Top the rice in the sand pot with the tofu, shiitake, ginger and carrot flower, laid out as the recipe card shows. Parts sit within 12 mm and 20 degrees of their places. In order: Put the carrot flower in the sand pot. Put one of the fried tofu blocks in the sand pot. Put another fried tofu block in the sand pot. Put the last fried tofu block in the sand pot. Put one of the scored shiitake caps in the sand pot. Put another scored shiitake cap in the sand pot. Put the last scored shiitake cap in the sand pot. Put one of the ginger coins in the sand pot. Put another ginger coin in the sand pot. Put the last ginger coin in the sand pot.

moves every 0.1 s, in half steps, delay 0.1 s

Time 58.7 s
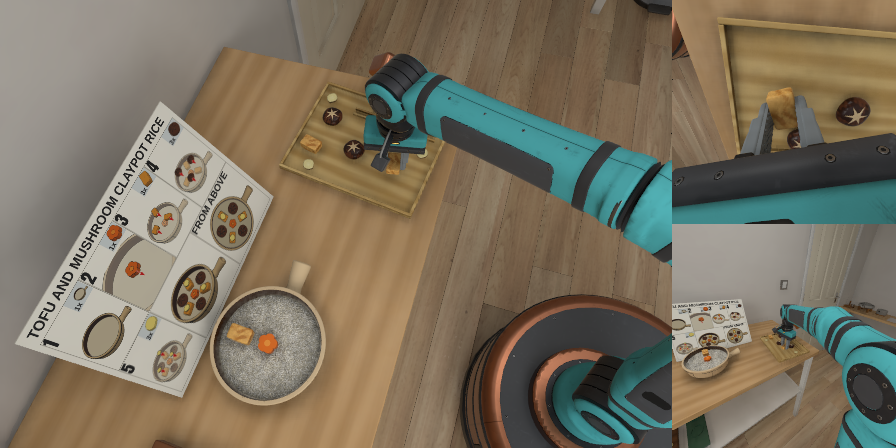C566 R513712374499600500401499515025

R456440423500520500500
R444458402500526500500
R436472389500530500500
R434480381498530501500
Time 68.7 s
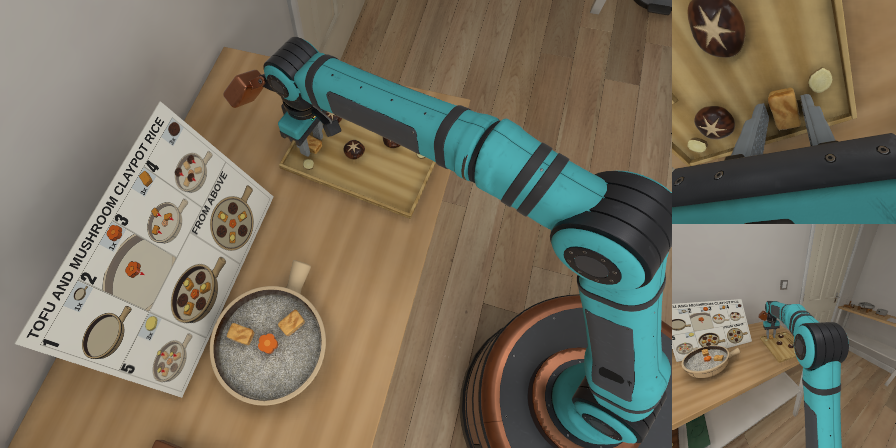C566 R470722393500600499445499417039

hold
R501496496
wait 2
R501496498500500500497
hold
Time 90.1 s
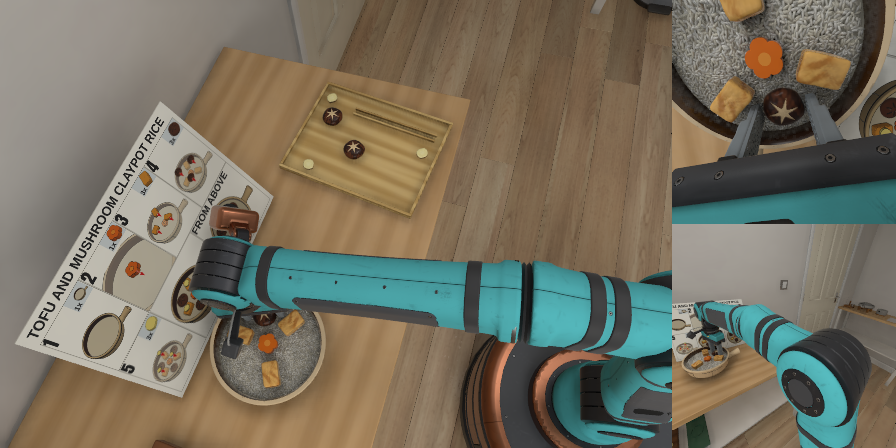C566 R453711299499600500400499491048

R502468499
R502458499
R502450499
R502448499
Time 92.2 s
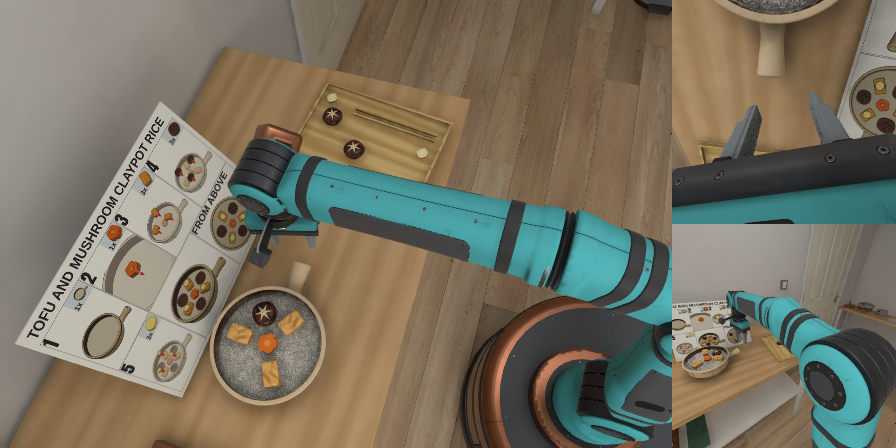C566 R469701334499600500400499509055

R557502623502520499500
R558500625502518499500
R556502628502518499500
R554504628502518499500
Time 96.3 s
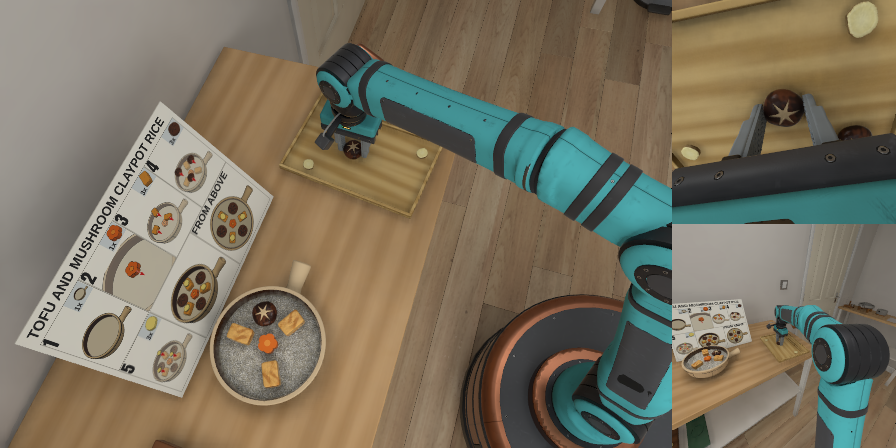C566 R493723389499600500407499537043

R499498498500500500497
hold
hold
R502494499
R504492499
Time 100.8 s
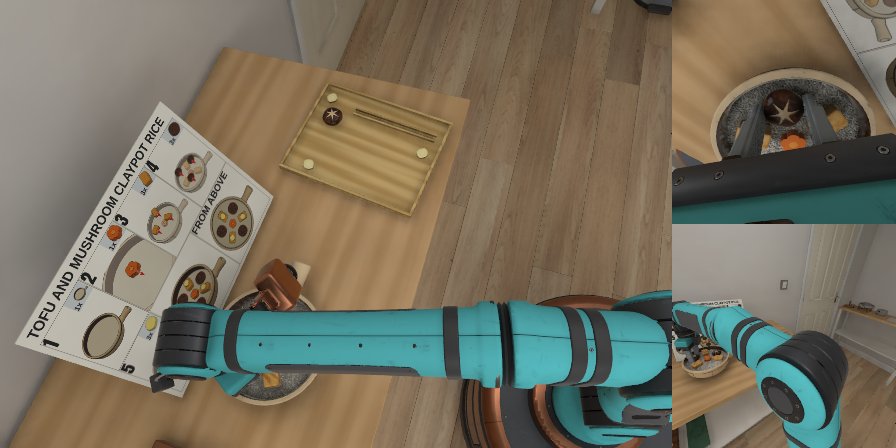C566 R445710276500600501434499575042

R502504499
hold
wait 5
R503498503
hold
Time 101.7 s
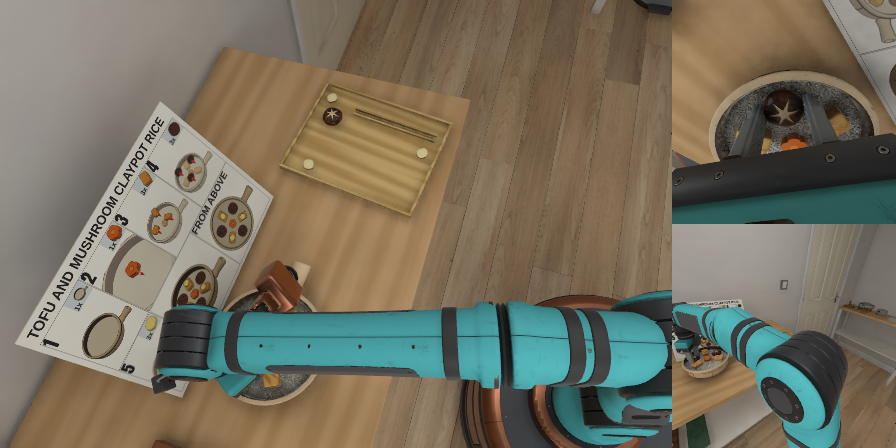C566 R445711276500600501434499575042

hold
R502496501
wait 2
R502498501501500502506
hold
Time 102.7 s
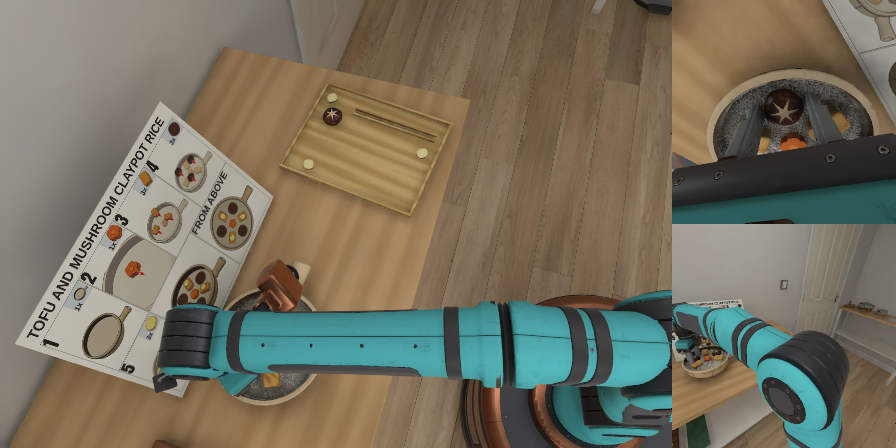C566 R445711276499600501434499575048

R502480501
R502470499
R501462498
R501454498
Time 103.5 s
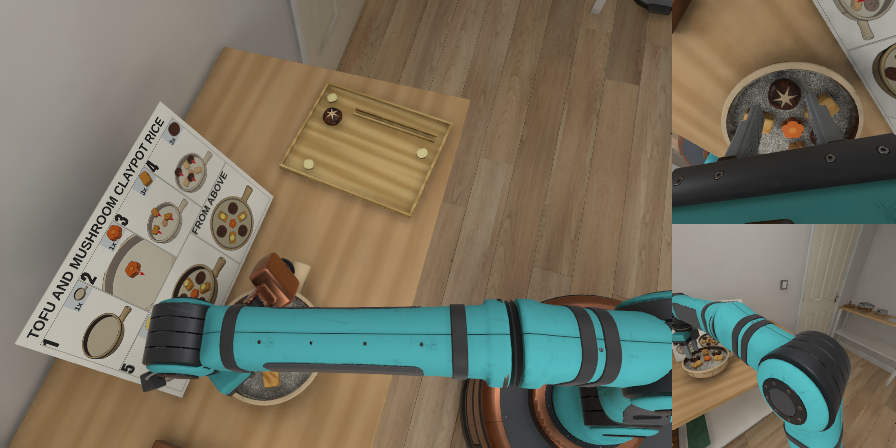C566 R445702276500600501434499575048

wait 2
R502496501
hold
R503496503
R507500519500494500500
R513502540500488500500
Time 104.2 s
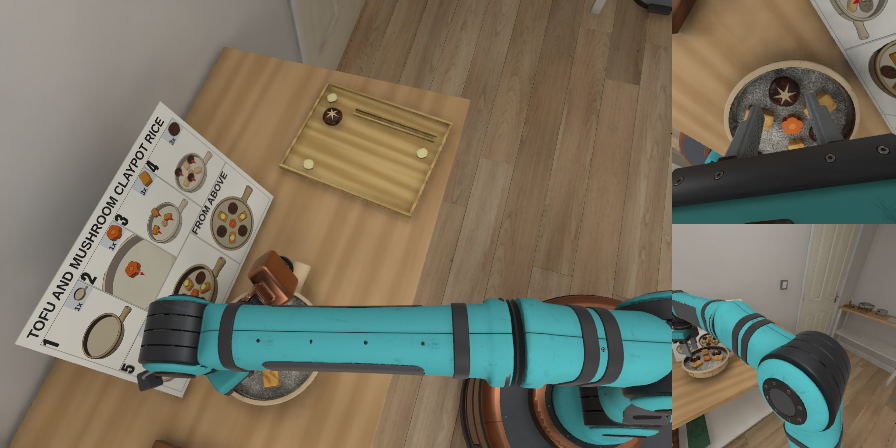C566 R445700276499600501434499575048

R521502567500480500500
R528500586500474500507
R535498604500468500500
R539496618500462500500
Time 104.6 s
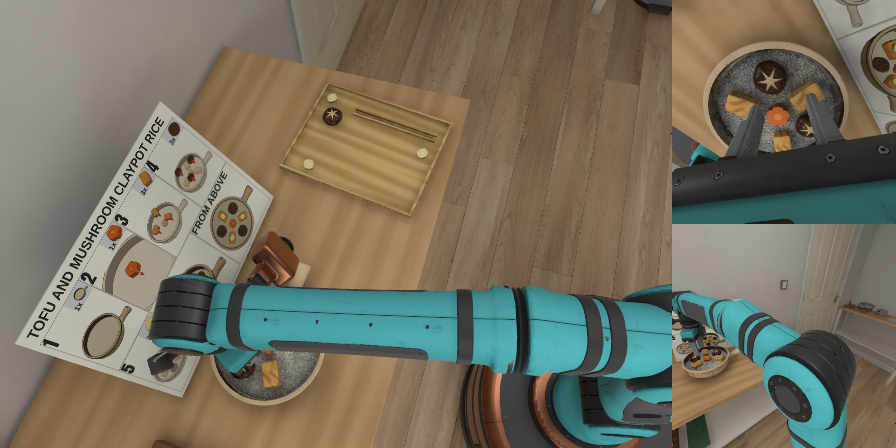C566 R447701284500600501427499569048

R540496628500460500500
R539498632500460500500
R535500633502460501500
R533502632502460501500
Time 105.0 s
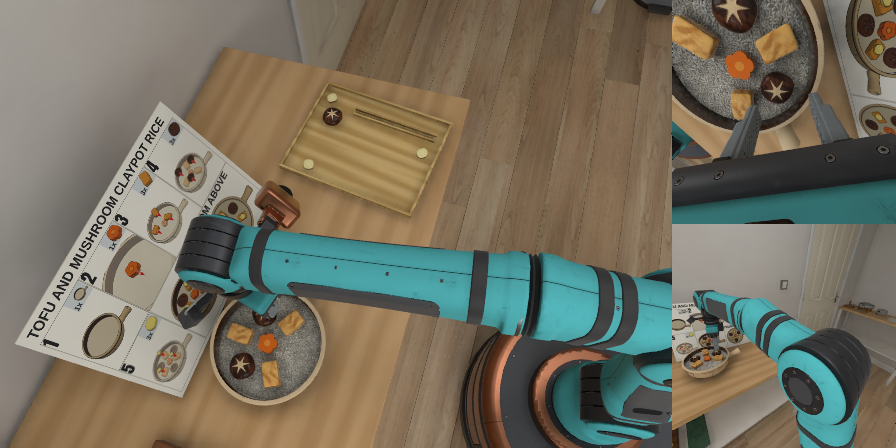C566 R453700304500600500414500552055

R533502632502460501500
R533502632502460499500
R534500632502460499500
R534500632502460499500
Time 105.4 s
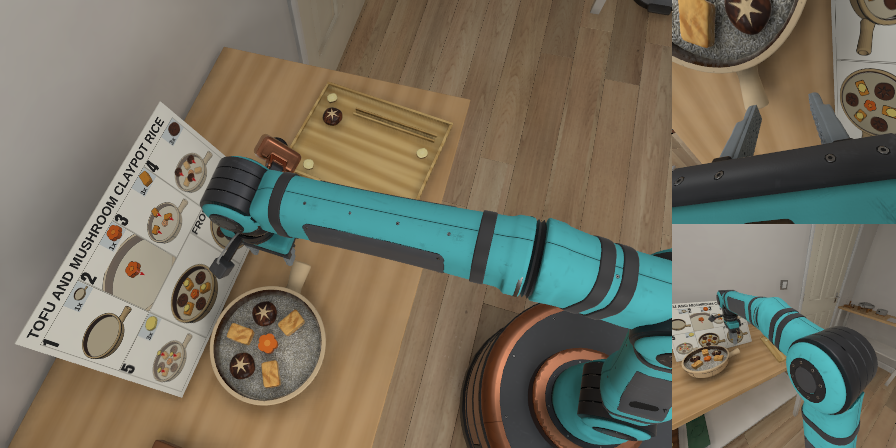C566 R459701325499600500405499531055

R534500632500460500500
R534500632500460500500
R535500633500460500500
R537500633502460501500
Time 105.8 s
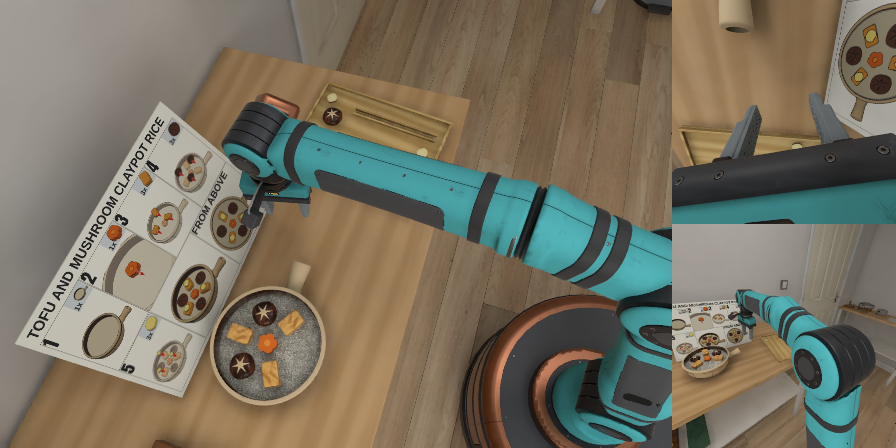C566 R464702347500600499400500508055

R538500630502462501500
R537502627502462501500
R535504625502460499500
R534504623502460499500
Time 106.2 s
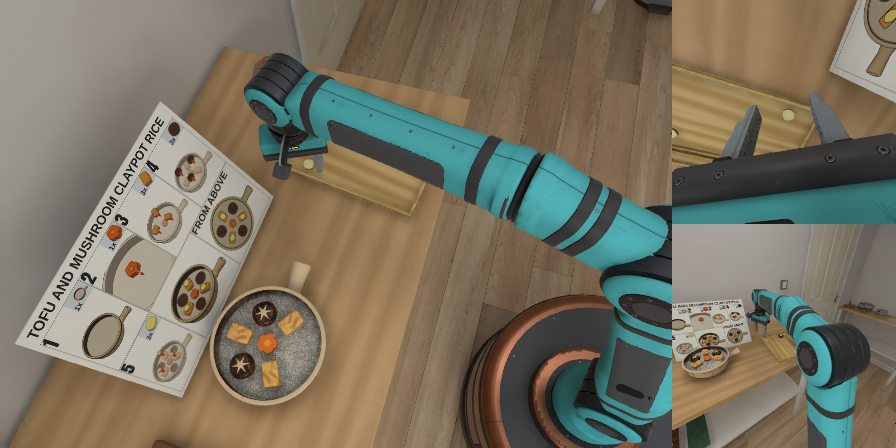C566 R470702368499600499401499486055

R535506625500460500500
R536506629500460500500
R536506629500460500500
R535512625502460499500
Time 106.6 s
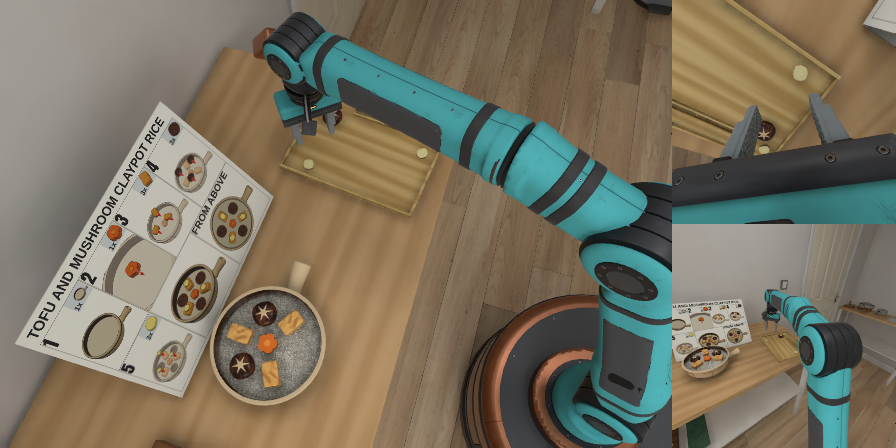C566 R475703389499600499407499464055

R529526606502466501500
R523544583502474501500
R517558553502484499500
R510566528
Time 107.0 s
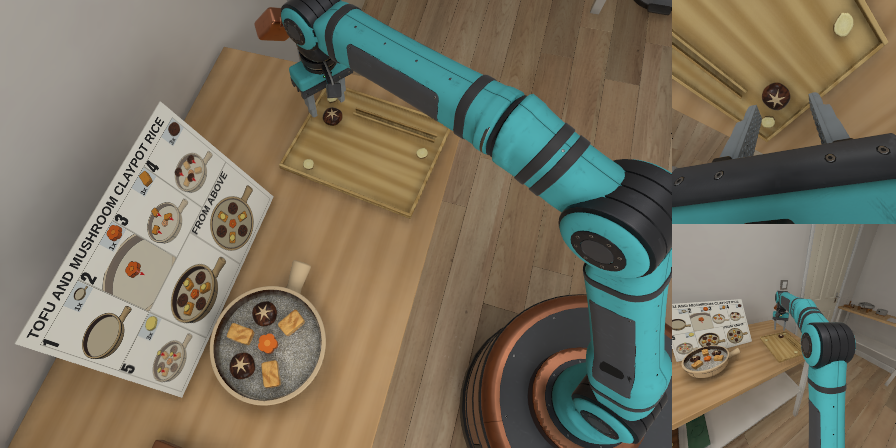C566 R480707407499600499416499446055

R505562511
R502552501
R501542498
R501532498
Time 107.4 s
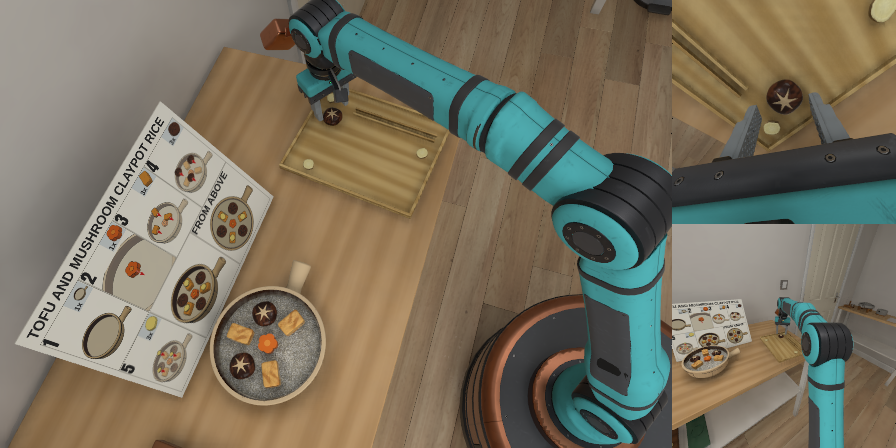C566 R481718411500600500418500443055

R501522496
R501514496
R501506496
R501502498
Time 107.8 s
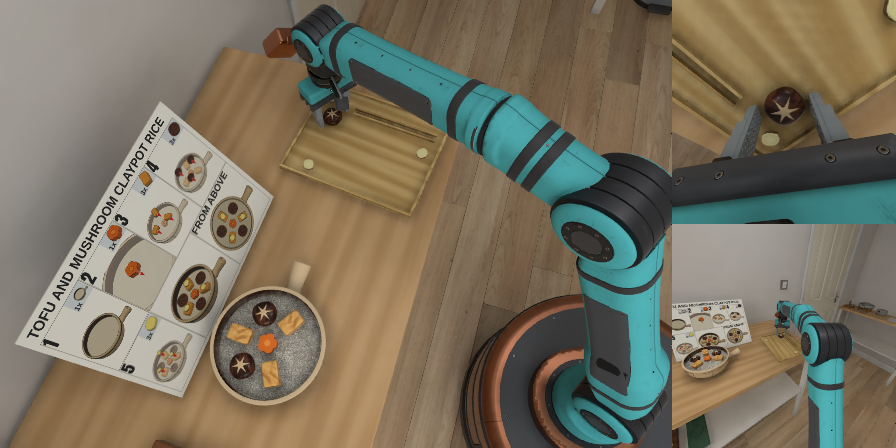C566 R481723411500600500418500443055

hold
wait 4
R501496496
hold
hold
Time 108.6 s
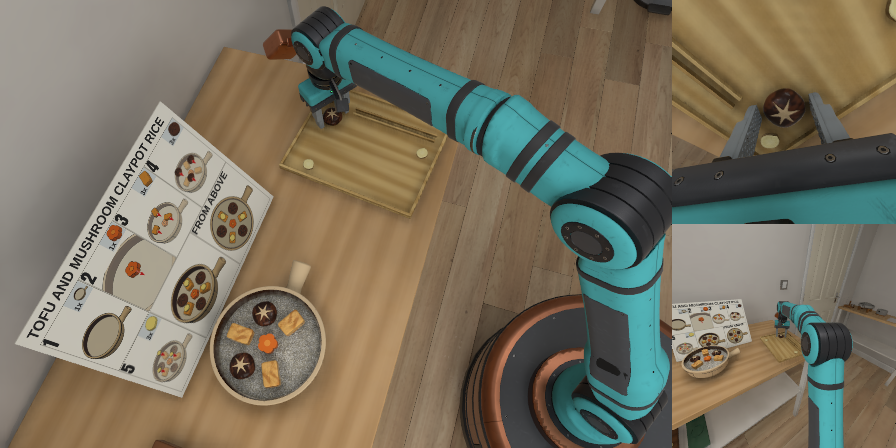C566 R481723411500600500418500443055

R501496498500500500497
hold
R501498498500500500497
hold
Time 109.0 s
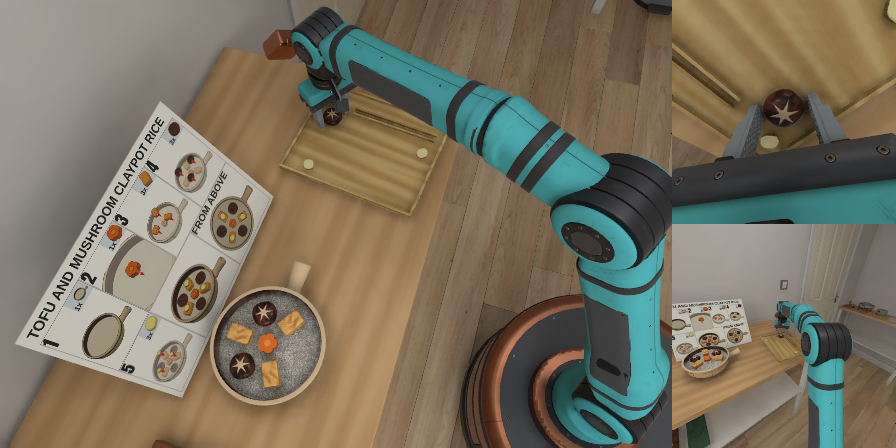C566 R481723411500600500418500443052

R501498498501500502497
hold
R501496498500500500497
R501496498500500500500
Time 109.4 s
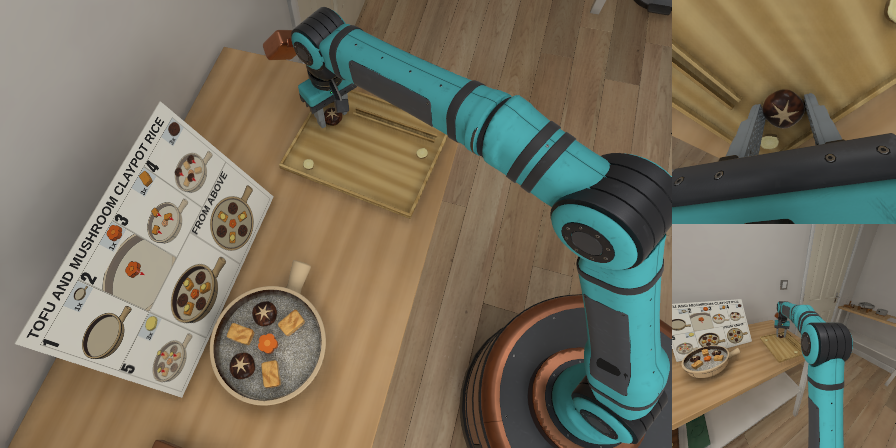C566 R481723411499600500418499443046

R499496498500500500497
hold
R501496498500500500497
hold
R501496498500500500497
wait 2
R501494498
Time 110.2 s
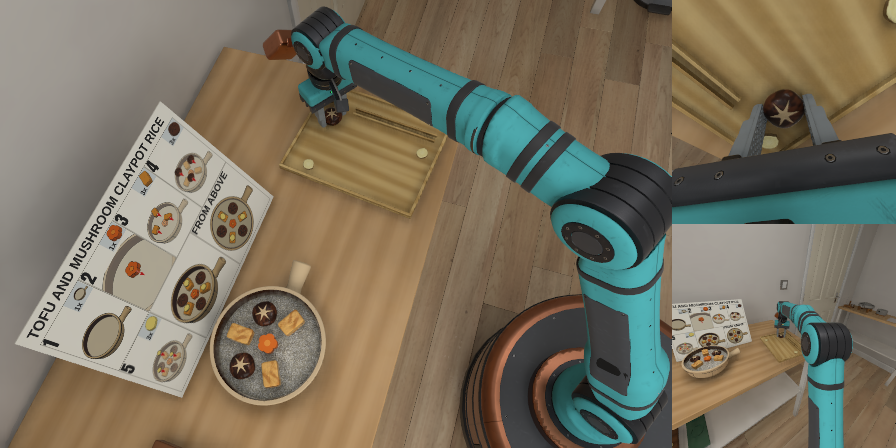C566 R481723411499600499418499443042

R501490498
R502486499
R502480499
R502472499
R502462499
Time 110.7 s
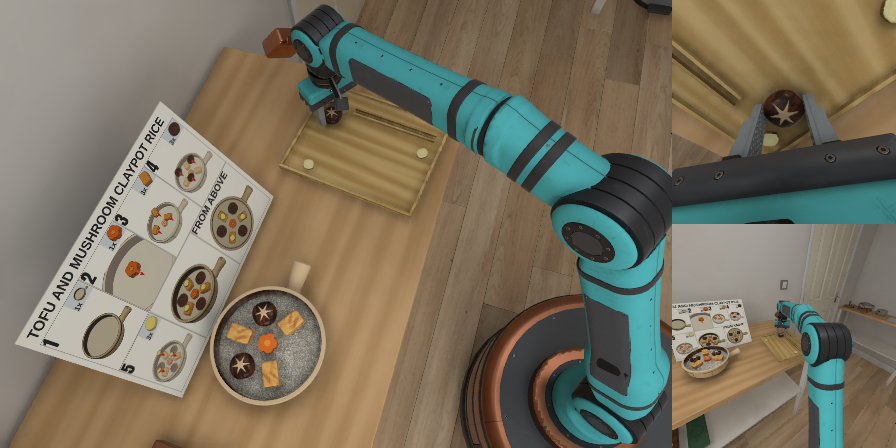C566 R481722411499600499418499443042

R504448499
R505438496
R504428484
R504422468500498500500
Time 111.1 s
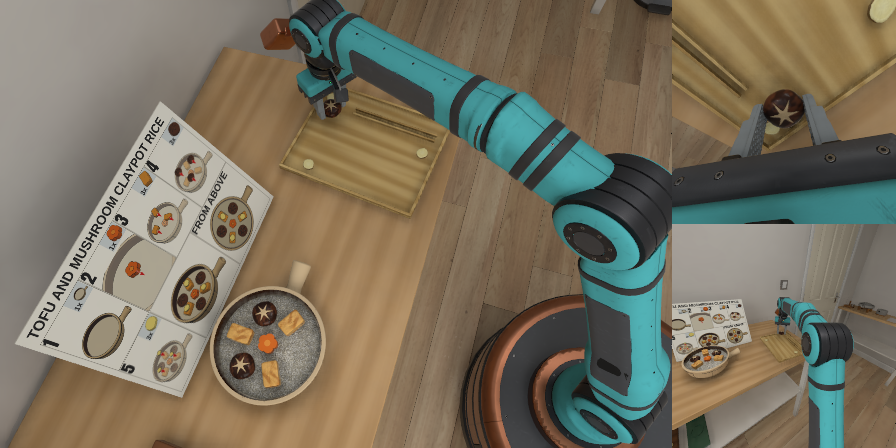C566 R481715411499600499418499443042

R505428434500494500500
R505440407500490500500
R505458384500488500500
R504472372500486500500
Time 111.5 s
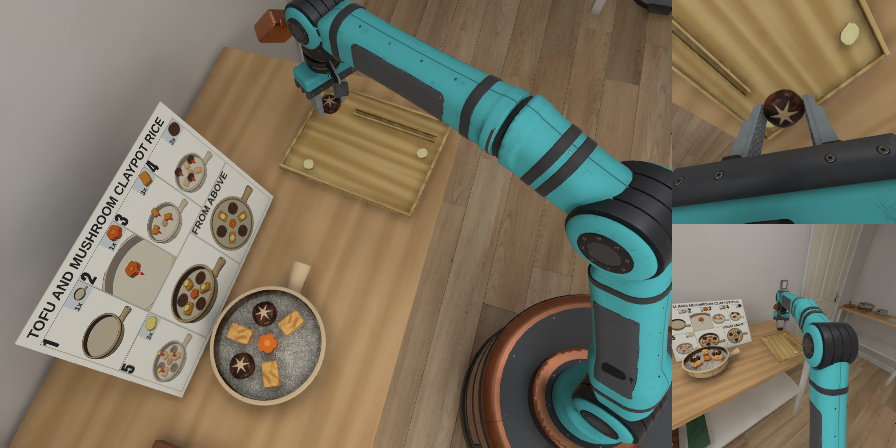C566 R482704403499600499419499441042

R505482368500486500500
R506488364500486500500
R508488363500486500500
R508488363498488501500
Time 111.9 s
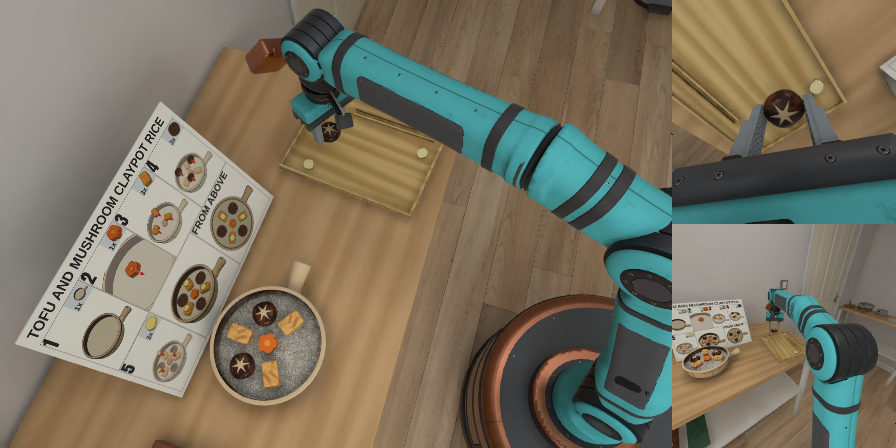C566 R482701383500600500424500435042

R505488362498488501500
R499490361498486501500
R493490363500484500500
R486492367500480500500
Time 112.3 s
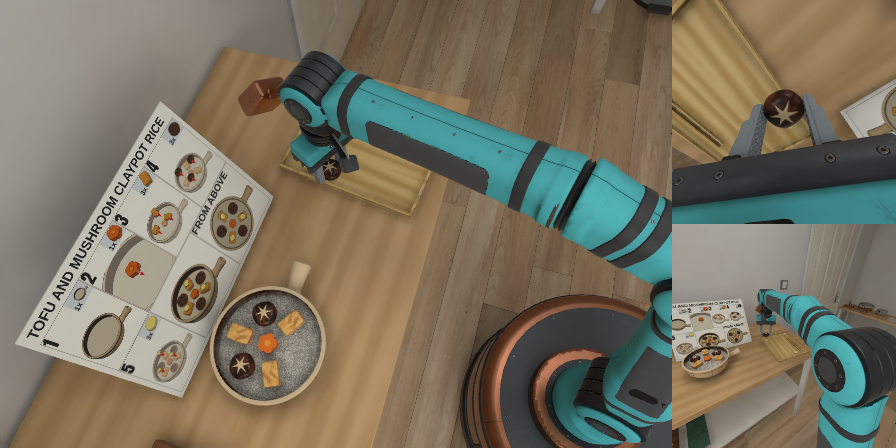C566 R482699361500600500429499430042

R481492370498478501500
R477492373498478501500
R477494372498478501500
R479496371498478501500
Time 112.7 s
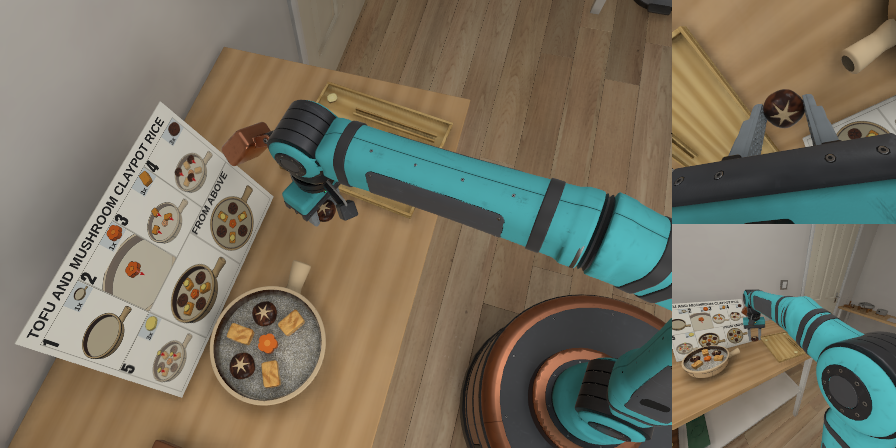C566 R479699340500600500437500422042

R480494369498478501500
R480492369498478501500
R480490367498478501500
R480488367498478501500
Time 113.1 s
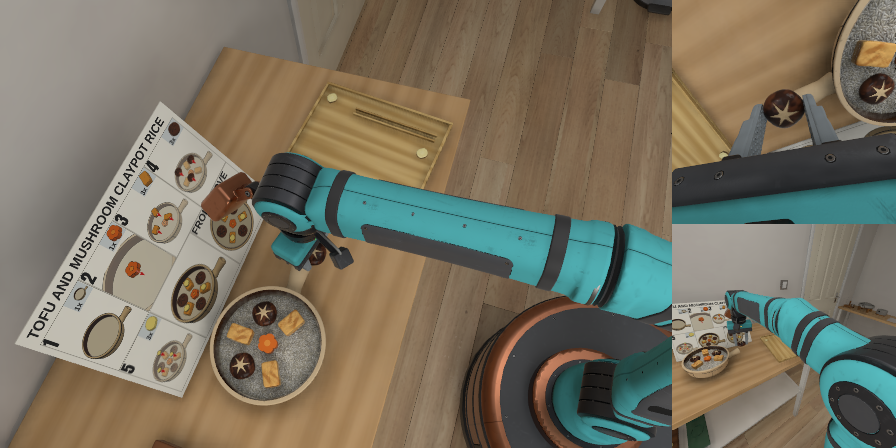C566 R475698319500600500448500415042

R479488365498478501500
R478492367500478500500
R478502377500478500500
R480514391498480501500
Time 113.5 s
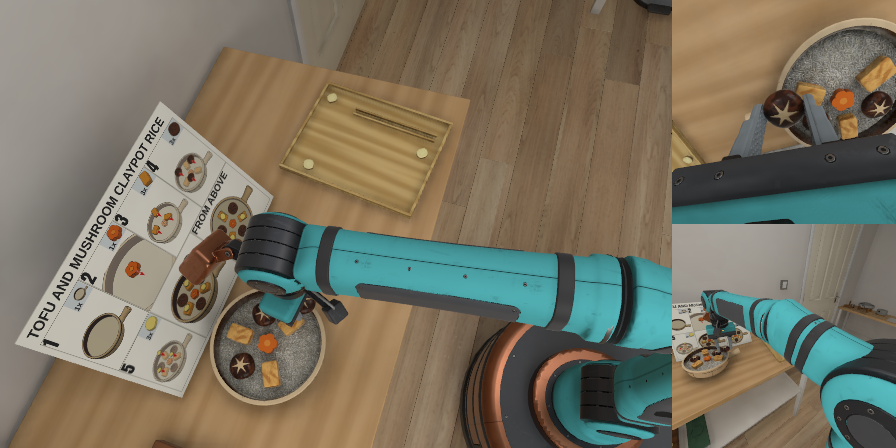C566 R471697297500600499459500409042

R488532418498486501500
R493544444
R500550471
R503546487
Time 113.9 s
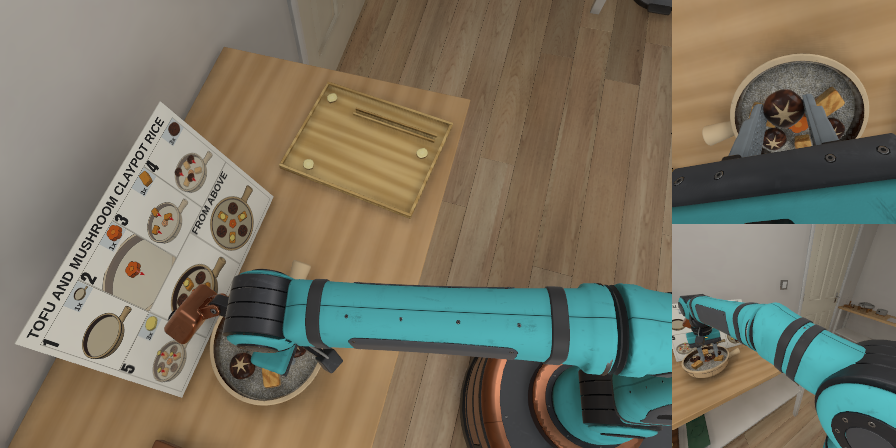C566 R468701282500600500467500406042

R505540495
R504532499
R502524499
R502518501
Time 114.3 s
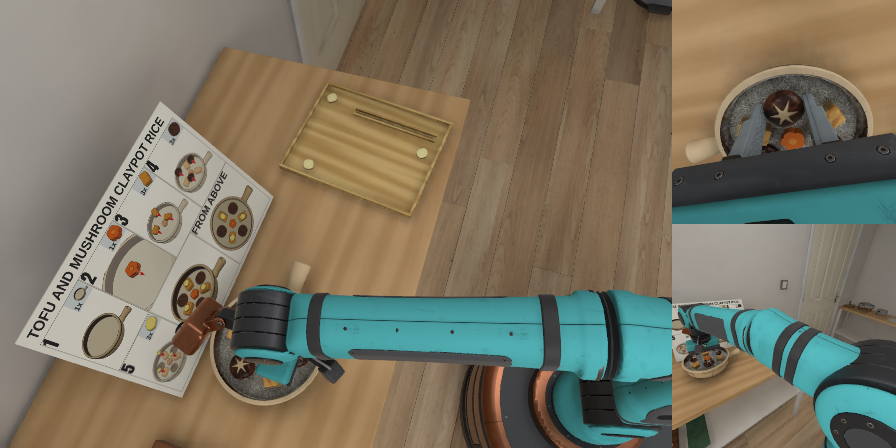C566 R469708280500600499467499405042

R501510502
R501506502
hold
R502500499
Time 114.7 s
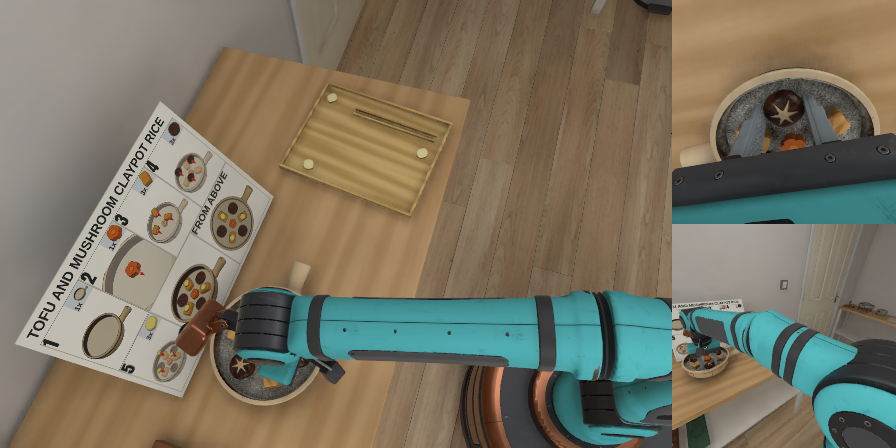C566 R468711281500600499467499405042

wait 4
R502498501
R503498503
hold
hold
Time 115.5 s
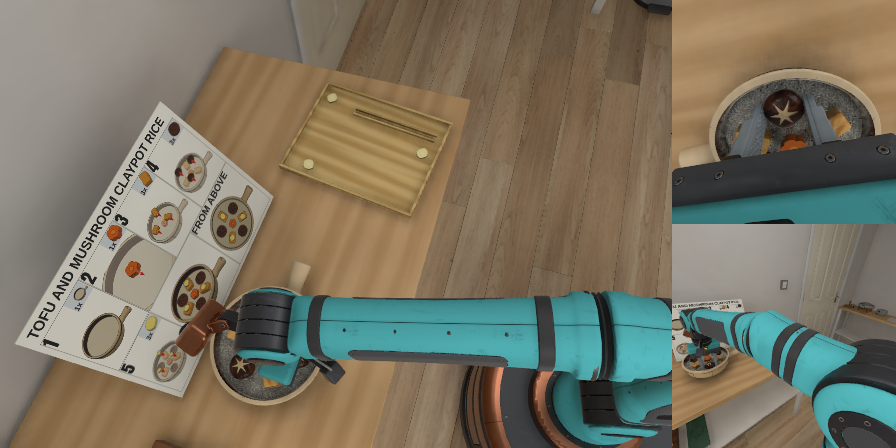C566 R468711281500600499467499405042

hold
hold
R502498499501498502506
hold
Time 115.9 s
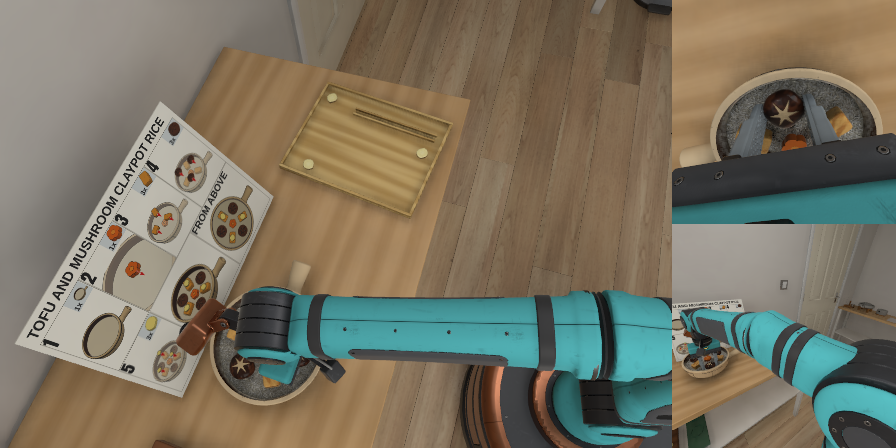C566 R469711281500600499467499405043

hold
R502496499500500500500
R502494501
R504490501
R504482501
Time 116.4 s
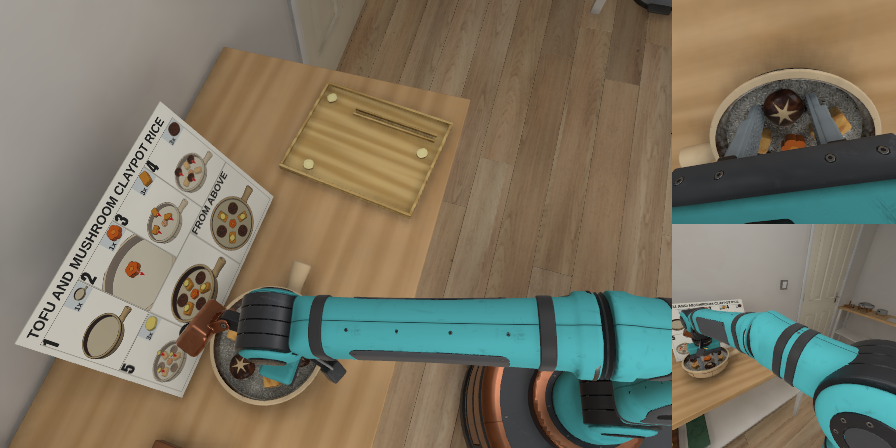C566 R469711281500600499468499405048

R502470499
R502460499
R504454499
R506454500
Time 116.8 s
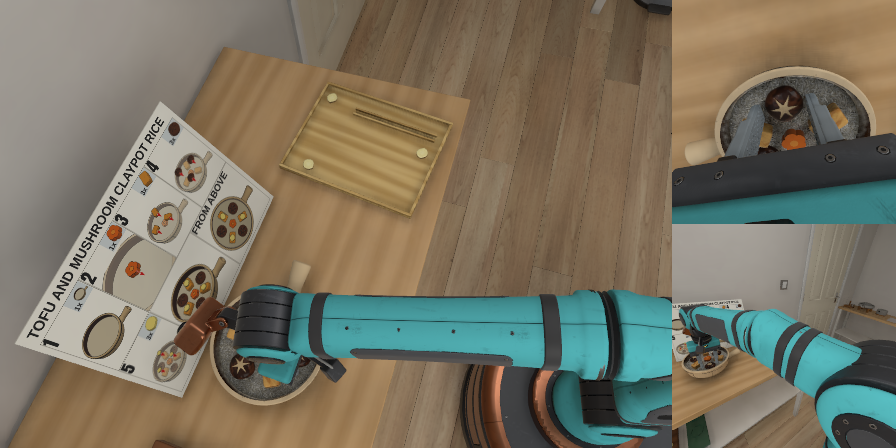C566 R469708281500600499468499405048

R504454501
R502464501
R502478501
hold
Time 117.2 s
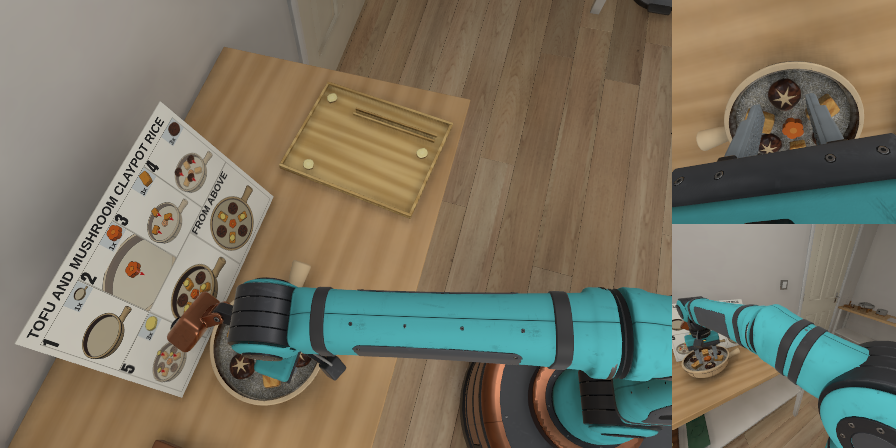C566 R469700281500600499468499405048

hold
hold
R503496520500502500500
R507496540500504500500
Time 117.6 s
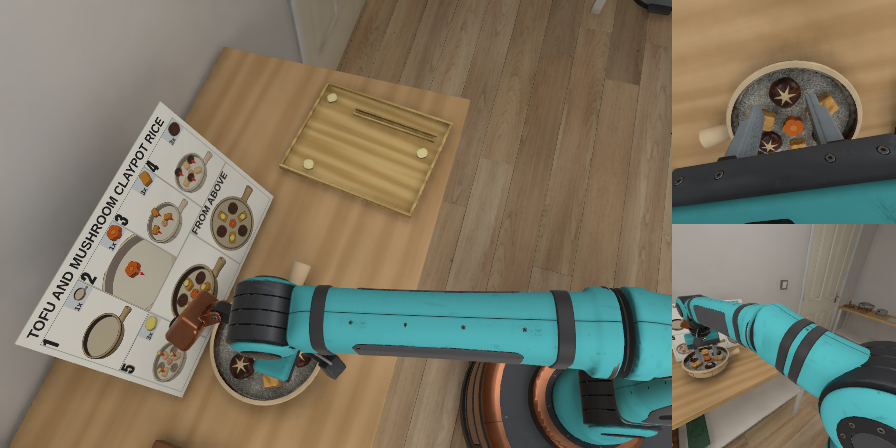C566 R469700281500600499468499405048

R513496571500506500500
R517494593500506500497
R521494614500508500500
R523494628500508500497
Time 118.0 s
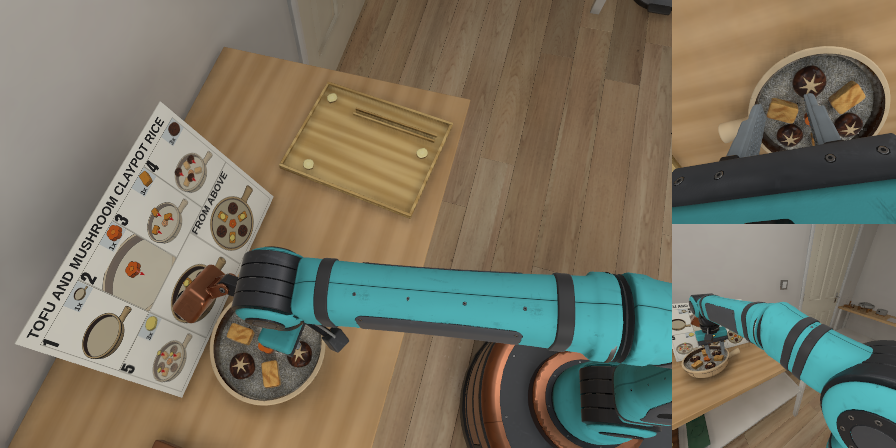C566 R471699292500600499465499406045

R523496635500508500500
R523496637502508499497
R523498635502510499500
R523498637502510499497
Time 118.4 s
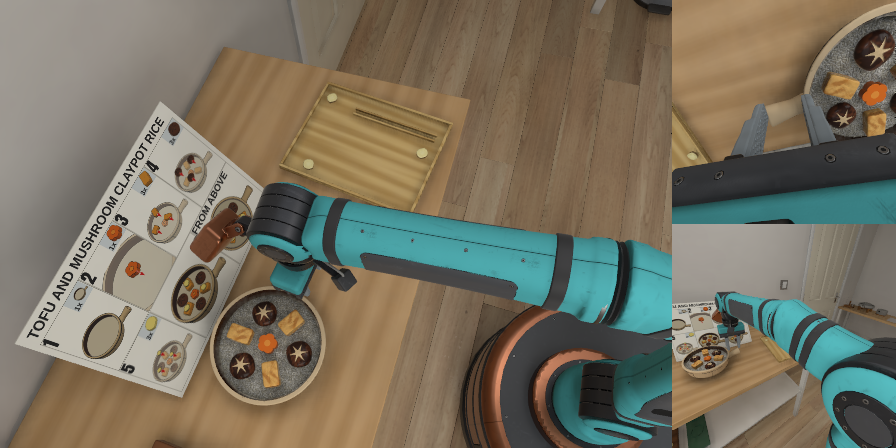C566 R474699313500600498461498408039

R522500637502510499500
R522500637502510501500
R523500635502510501500
R525498634502508499500
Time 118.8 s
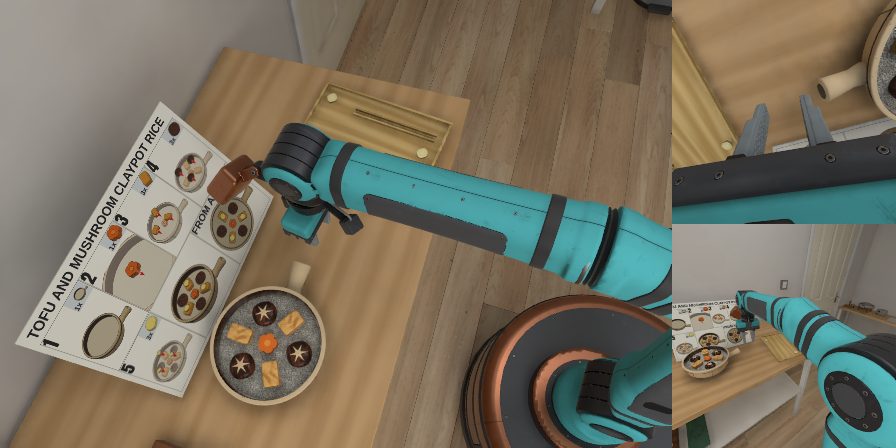C566 R478699338499600499455498411036

R523498635502508499500
R515500637502506499503
R509504637
R503506636502502499497
